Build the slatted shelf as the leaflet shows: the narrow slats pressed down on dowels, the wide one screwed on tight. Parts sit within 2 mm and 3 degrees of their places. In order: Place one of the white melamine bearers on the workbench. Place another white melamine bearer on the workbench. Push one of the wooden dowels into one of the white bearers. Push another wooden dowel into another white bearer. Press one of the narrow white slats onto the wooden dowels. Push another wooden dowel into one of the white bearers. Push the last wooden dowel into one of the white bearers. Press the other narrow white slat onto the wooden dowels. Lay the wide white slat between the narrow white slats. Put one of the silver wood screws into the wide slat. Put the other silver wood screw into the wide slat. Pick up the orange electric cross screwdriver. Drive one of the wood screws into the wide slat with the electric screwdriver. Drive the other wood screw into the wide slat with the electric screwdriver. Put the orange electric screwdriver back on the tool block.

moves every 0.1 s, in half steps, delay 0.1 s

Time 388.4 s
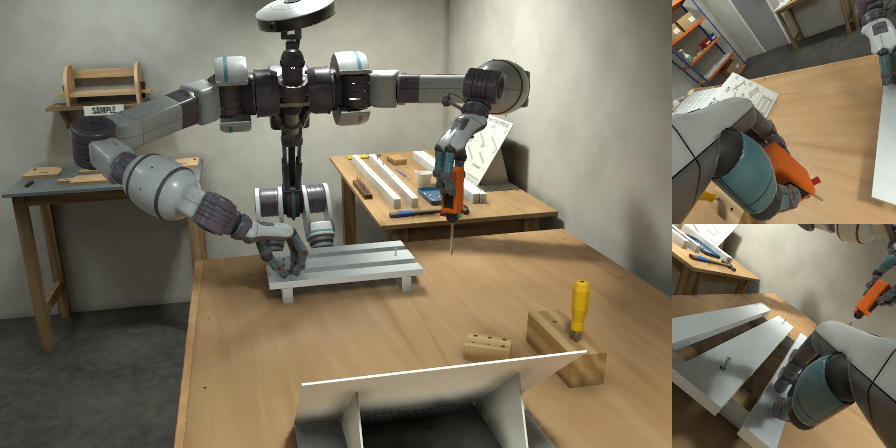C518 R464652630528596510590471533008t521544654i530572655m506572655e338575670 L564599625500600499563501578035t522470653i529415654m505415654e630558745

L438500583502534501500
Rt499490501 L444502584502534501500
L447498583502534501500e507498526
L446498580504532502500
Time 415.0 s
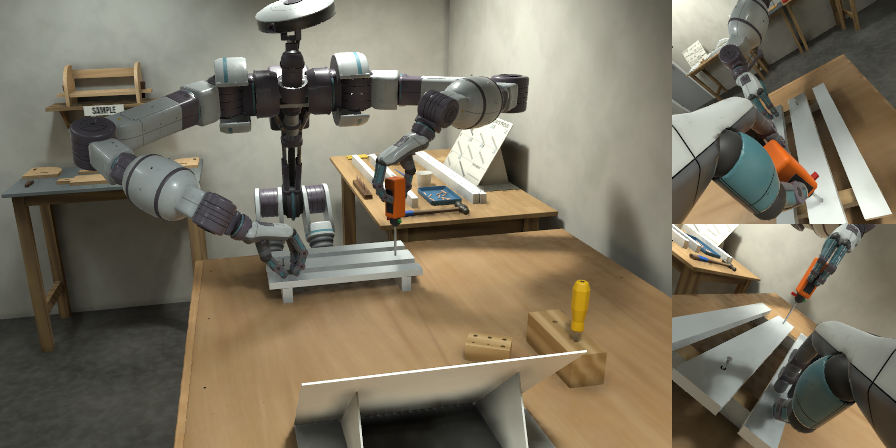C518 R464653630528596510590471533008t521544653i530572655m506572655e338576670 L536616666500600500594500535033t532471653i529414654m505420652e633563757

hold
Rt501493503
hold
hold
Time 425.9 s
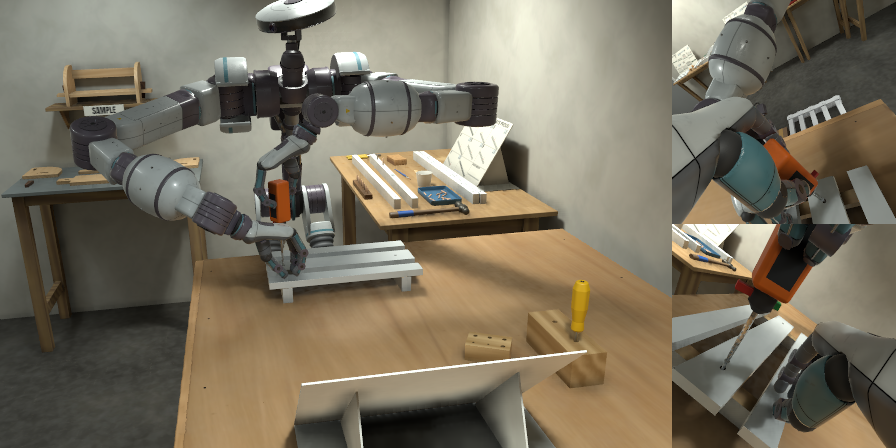C518 R464652630527596510590471533008t521544653i530572655m506572655e338576670 L459612652501600503594498534032t535469653i528413655m505421652e593561689

hold
L501518498
L499518497
Rt501492502 Lt494462487
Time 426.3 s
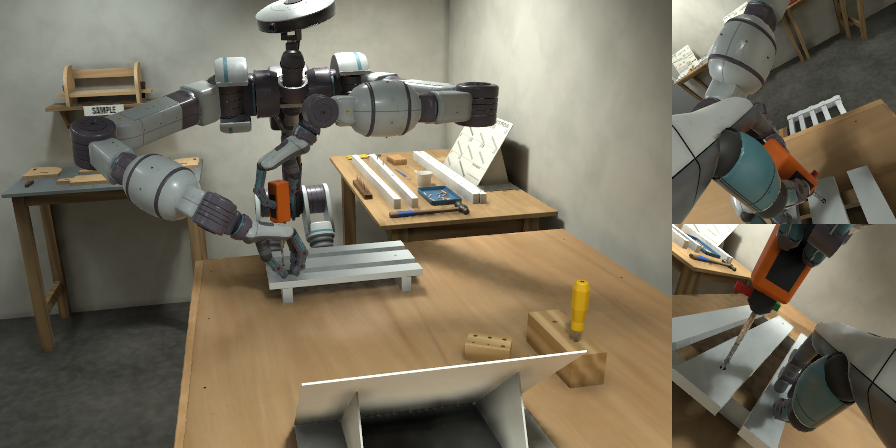C518 R464652630527596510590471533008t521544653i530572655m506572655e338576670 L459612652501600503594498534032t536469653i528413655m505421652e593561689

L502518496
L502518496
hold
L501518498
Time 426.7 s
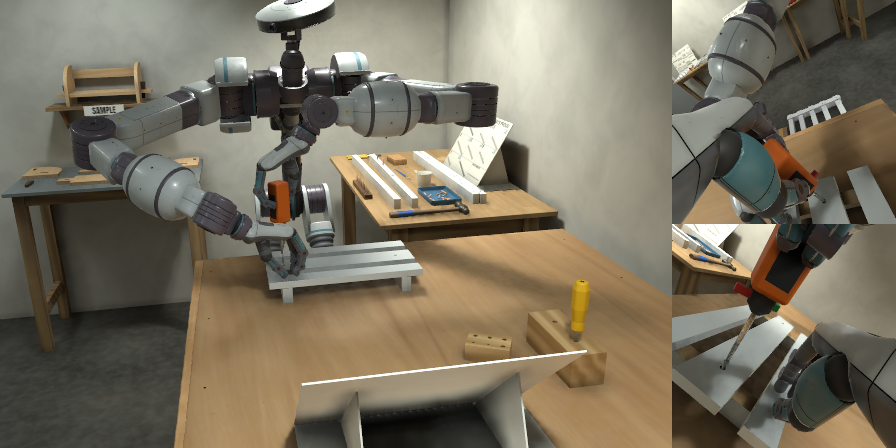C518 R464652630527596510590471533008t521544653i530572655m506572655e338576670 L459613651501600503594498534032t535469653i528413655m505421652e593561689

hold
hold
Lt493462487
hold
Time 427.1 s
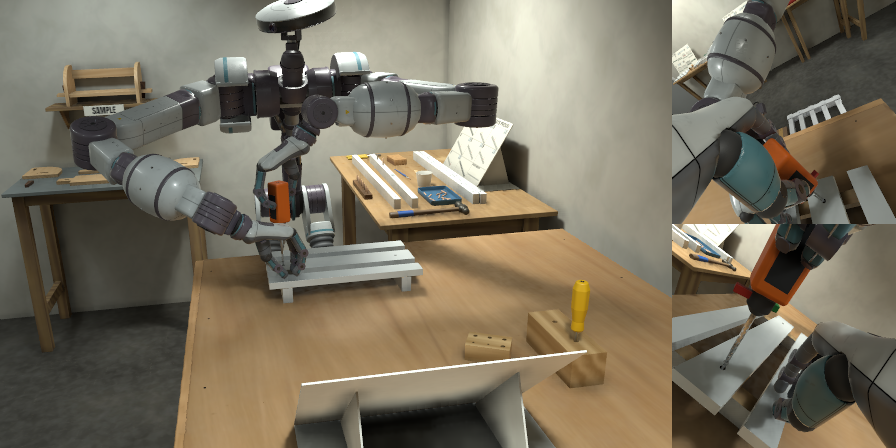C518 R464652630527596510590471533008t521544653i530572655m506572655e338576670 L459613651501600503594498534032t535469653i528413655m505421652e593561689

hold
hold
hold
hold
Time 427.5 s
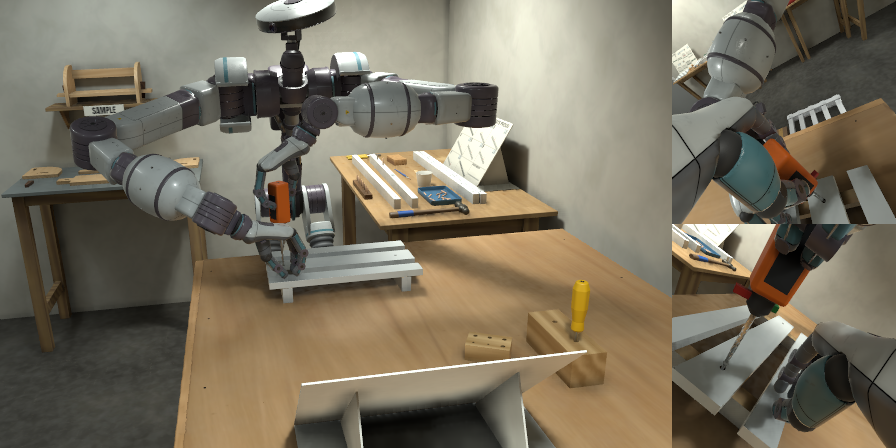C518 R464652630527596510590471533008t521544653i530572655m506572655e338576670 L459613651501600503594498534032t535469653i528413655m505421652e593561689

Lt492462487
hold
Rt500492502
hold
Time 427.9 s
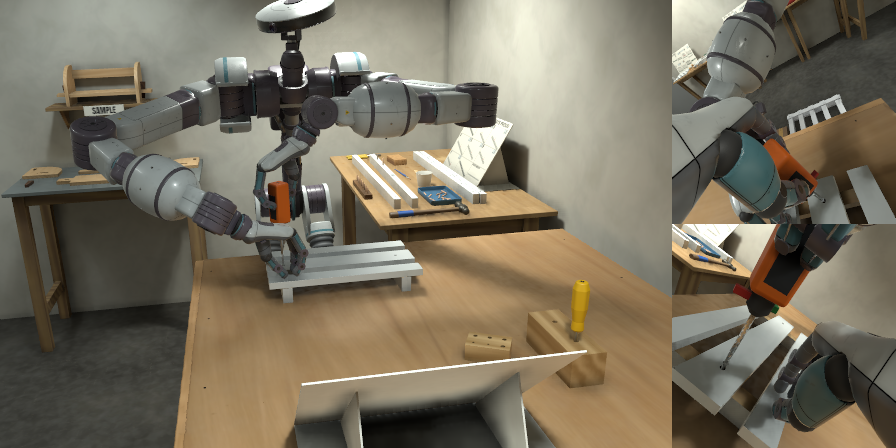C518 R464652630527596510590471533008t521544653i530572655m506572655e338576670 L459613651501600503594498534032t535470653i528413655m505421652e593561689

hold
hold
hold
hold
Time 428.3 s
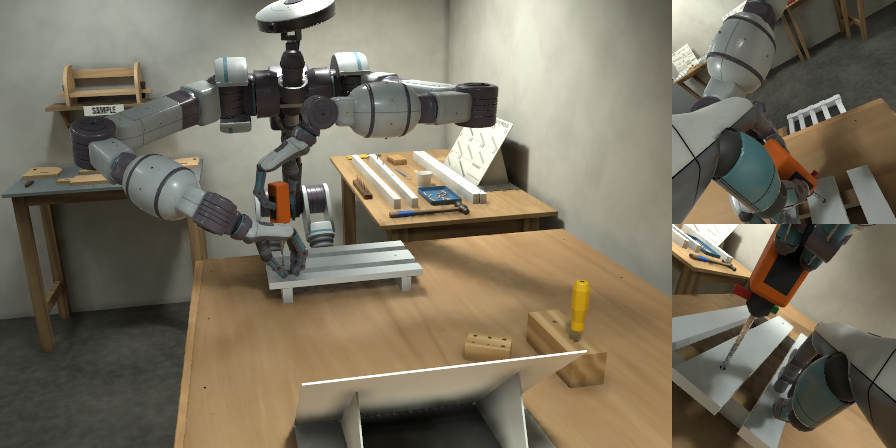C518 R464652630527596510590471533008t521544653i530572655m506572655e338576670 L459613651501600503594498534032t535470653i528413655m505421652e593561689

hold
hold
Lt491462487m501510496
hold
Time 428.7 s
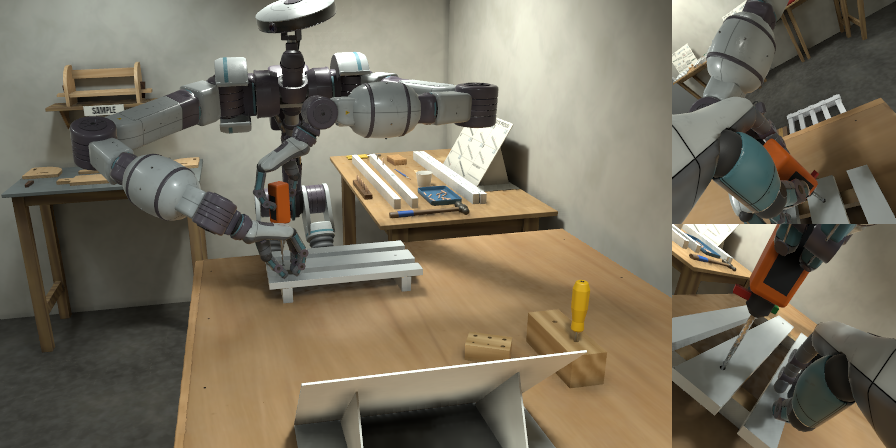C518 R464652630527596510590471533008t521544653i530572655m506572655e338576670 L459613651501600503594498534032t534470653i528413655m505421652e593561689

hold
hold
hold
hold
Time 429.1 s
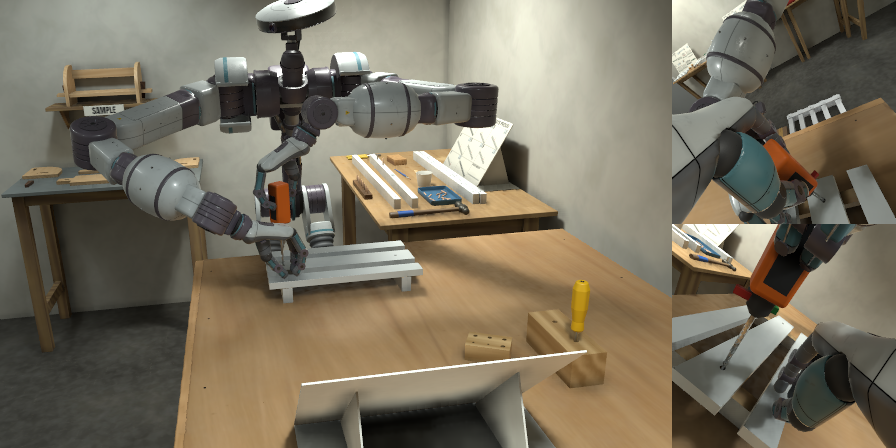C518 R464652630527596510590471533008t521544653i530572655m506572655e338576670 L459613651501600503594498534033t534470653i528413655m505420652e593561689

hold
hold
hold
hold
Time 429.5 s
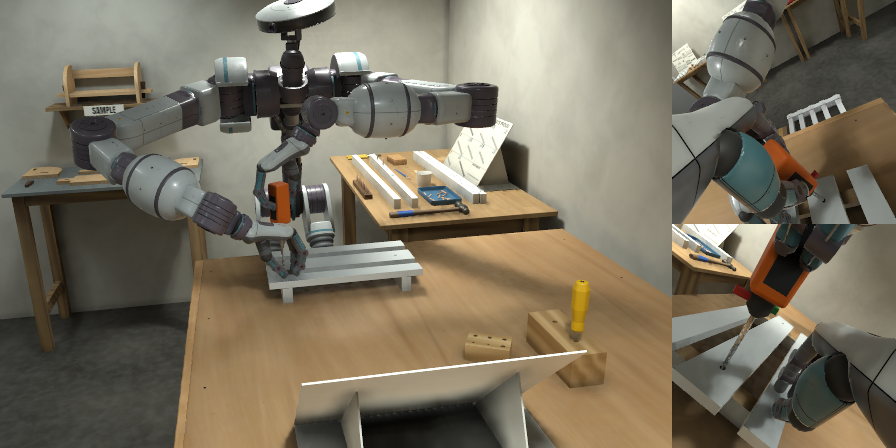C518 R464652630527596510590471533008t521544653i530572655m506572655e338576670 L459613651501600503594498534033t533470653i528413655m505420652e593561689

hold
Rt500493502
hold
hold
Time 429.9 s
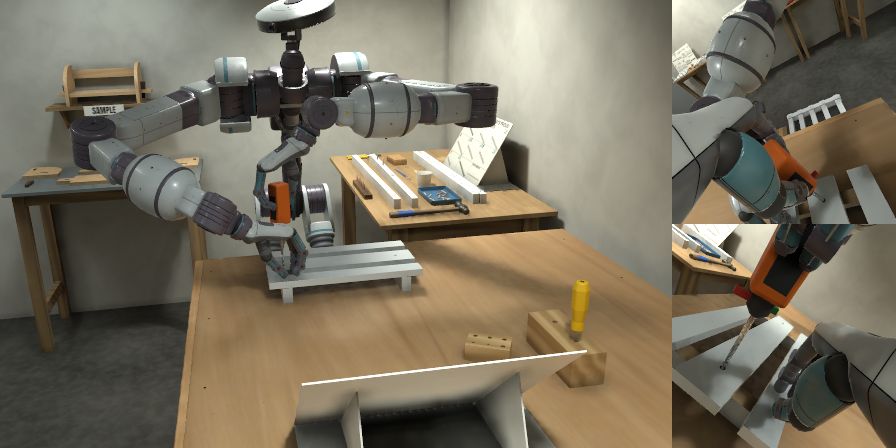C518 R464652630527596510590471533008t521544653i530572655m506572655e338576670 L459613651501600503594498534033t533470653i528413655m505420652e593561689

hold
hold
Rt500492502
hold
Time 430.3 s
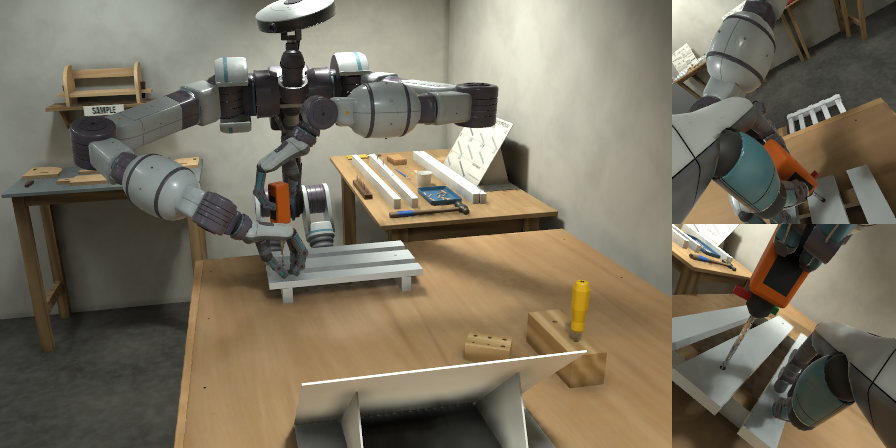C518 R464652630527596510590471533007t521544653i530572655m506572655e338575670 L459613651501600503594498534033t533470653i528413655m505420652e593561689

hold
hold
Rt499492501
hold
